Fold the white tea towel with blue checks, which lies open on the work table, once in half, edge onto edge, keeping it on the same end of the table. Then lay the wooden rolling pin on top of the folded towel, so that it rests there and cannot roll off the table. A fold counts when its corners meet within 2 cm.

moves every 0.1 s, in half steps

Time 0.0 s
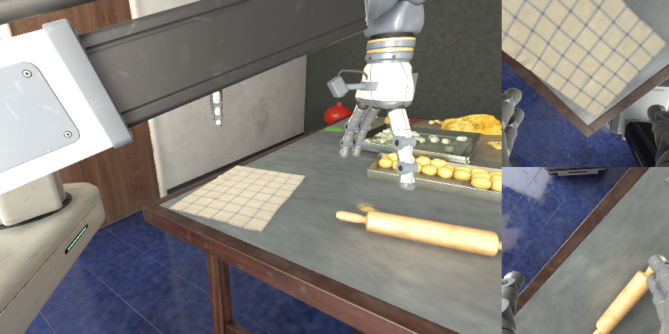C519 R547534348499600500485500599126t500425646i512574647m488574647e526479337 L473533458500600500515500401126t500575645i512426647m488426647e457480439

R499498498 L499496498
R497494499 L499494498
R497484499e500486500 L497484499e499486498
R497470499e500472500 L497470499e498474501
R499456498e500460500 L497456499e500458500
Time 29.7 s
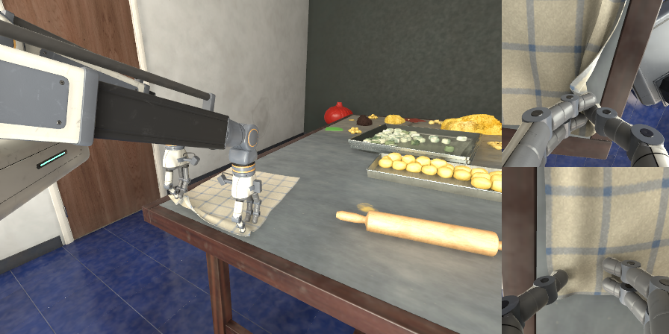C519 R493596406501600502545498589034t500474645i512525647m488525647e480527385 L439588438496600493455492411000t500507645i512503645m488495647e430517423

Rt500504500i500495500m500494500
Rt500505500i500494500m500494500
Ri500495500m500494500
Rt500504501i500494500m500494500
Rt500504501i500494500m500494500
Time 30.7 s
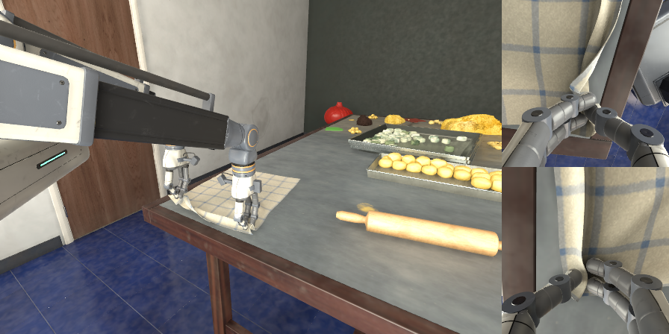C519 R494596406501600502545497589003t500488645i512509647m488508647e479527385 L439588438496600493455492411000t500507645i512503645m488495647e430517423

Rt500505500i500494499m500494499
Rt500501500i500493499m500493499
Rt500499500
Rt500503499i500497499m500497499
Rt500507497i500495497m500495497
Rt500511496i500493496m500492496
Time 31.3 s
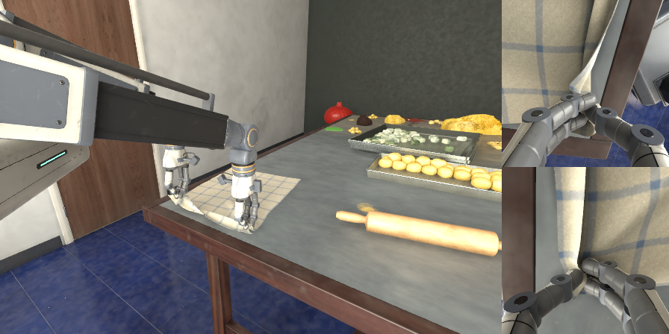C519 R494596406502600503545497589000t500490645i512505647m488505647e479527385 L439588438496600493455492411000t500507645i512503645m488495647e430517423

Rt500512495i500492496m500491496
hold
hold
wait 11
R499490498 L500490500
R499474498 L500482500498500501500
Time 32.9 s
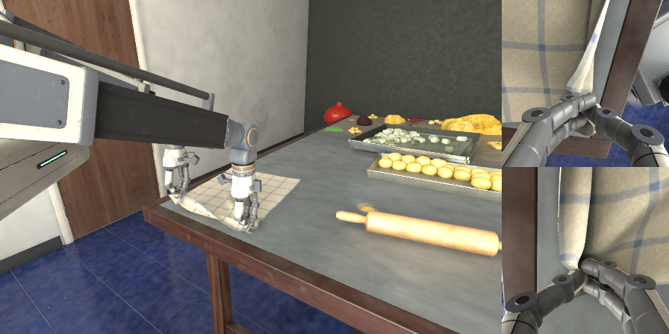C519 R493595406501600503545497589000t500491645i512504646m488504647e479527384 L439587439496600493455492411000t500507645i512503645m488495647e430516423

R501452497 L500472500497500503500
R501440497 L500468500497500503500
R501438497 L502468499496500501500
R501442497 L500470500496500501500
R501454497 L500476500
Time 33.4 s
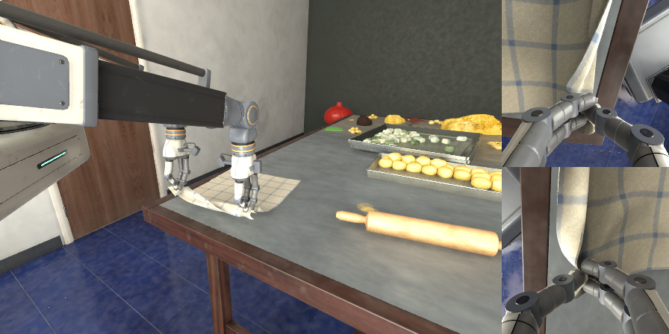C519 R494581406502600503545497589000t500492645i512504647m488504647e479515384 L439580439494599490456488411000t500507645i512503645m488495647e431511425

R501466497 L500482500
R501482497 L499488498
L499494498
hold
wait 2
R496480493500504500500 L500480500498504501500
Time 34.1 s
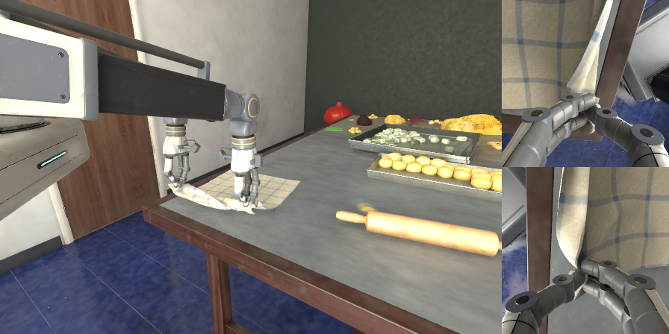C519 R494579406501600503545497589000t500492645i512504647m488504647e479512384 L439579439494599489456488411000t500507645i512503645m488495647e431510425

R494458487498510501500 L503458501496508501500
R490434482498514501500 L505434502494514502500
R488420479499518503500 L505420502494518500500
R488404477501520502500 L505406502494520500500
R490396478498520501500 L508396504496520499500
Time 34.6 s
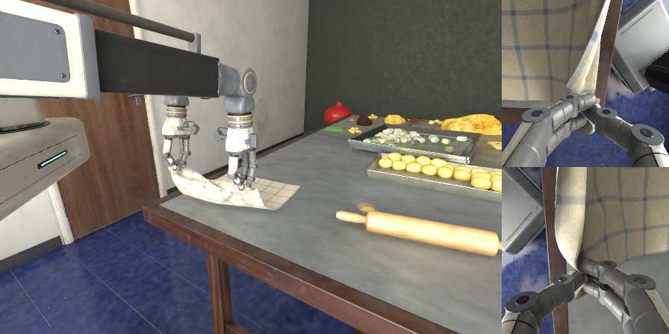C519 R492563402501600502556498583000t500492645i512504647m488504647e477498380 L440563440492599486445484418000t500507645i512503645m488495647e433498427

R491392480498518501500 L508390504497520499500
R492390482498518501500 L508390504499518496500
R494390483499516503500 L506390504502516495500
R495390487498514501500 L508390504504514494500
R496390489498512501500 L507390502509512495500
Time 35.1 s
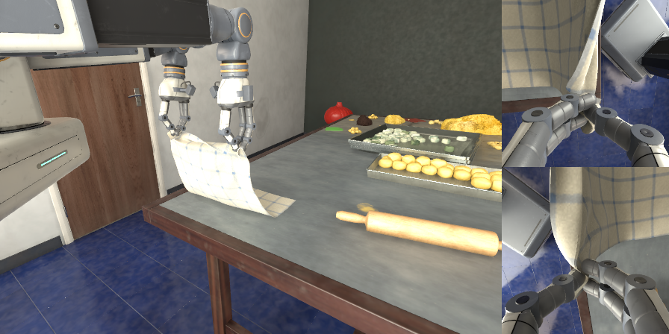C519 R490535398500600501567499574000t500492645i512504646m488504647e476475377 L443536442493599488433487427000t500507645i512503645m488495647e434477428

R495390491500510500500 L507390502511510494500
R497390492500508500500 L505390502512508492500
R498390494500506500500 L505390502514506491500
R499390496498504501500 L505388502514504491500
R501392496 L506388504514504491500
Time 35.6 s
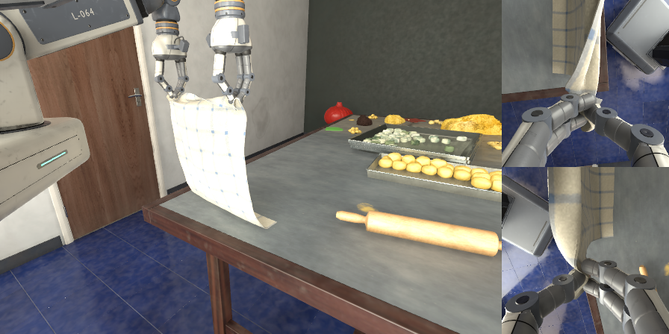C519 R490508396501600500572499569000t500492645i512504646m488504647e475452376 L445508443500600499428499431000t500507645i512503645m488495647e432455423

R504394501500502500500 L506392506518502490500
R512404511 L512404511518500490500
R535448535 L534448531507500496500
R559498556 L559496556491500505500
R571536567507500496500 L575534572486500509500
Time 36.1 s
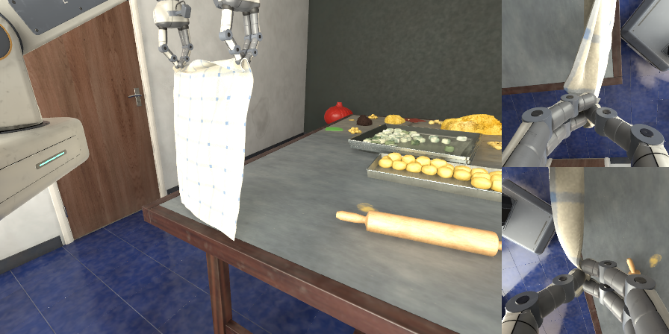C519 R496491403501600500573500569000t500492645i512504646m488504647e482438383 L451492450504600506427507432000t500507645i512503645m488495647e437441427

R571550565516500490500 L573546570488500508500
R561560555520500485500 L563558561
R555568549522500484500 L556566553498500501500
R546580543520500485500 L550578546
R543586538518500485500 L544584542
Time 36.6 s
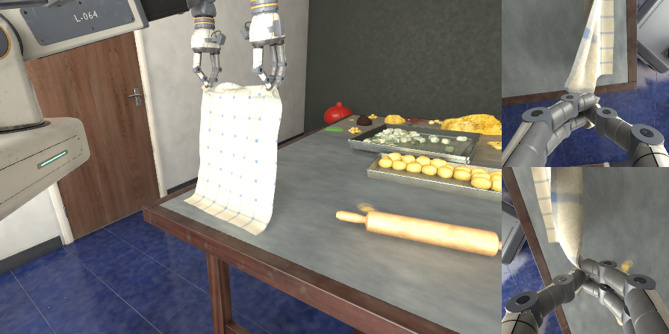C519 R512508418511598514572483567000t500492645i512504646m488504647e491452389 L468508465499600500427499432000t500507645i512503645m488495647e454453446

R539590535516500486500 L538588538
R537592534517500488500 L538588536
R537592534518500485500 L539588535
R539592533522500484500 L541588539
R539590533523500481500 L541588539
